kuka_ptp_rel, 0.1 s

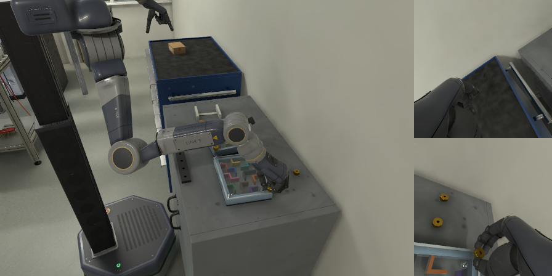R joints 87 38 -55 83 25 -68 11, 429 -575 51, 0 0 -100, 78 -63 0, 10, tips 15 33 124, 25 59 125, 7 57 124, -10 43 56, -22 42 51. L joints 87 93 -65 122 88 -77 30, 401 291 302, 0 0 -100, -99 12 0, 71, tips 15 12 123, 15 -104 124, 6 -44 74, -10 -41 66, -21 -39 60. Torso joints 690. Base. Camera 17 -979 643, 36 72 -60, 90 -44 0

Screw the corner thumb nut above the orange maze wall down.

R: PTP_REL {A1 0.02, A2 -0.01, A3 0.12, A4 -0.06, A5 -0.05, A6 -0.02, A7 0.22}
R: GRIP(0.0)
L: GRIP(71.1)
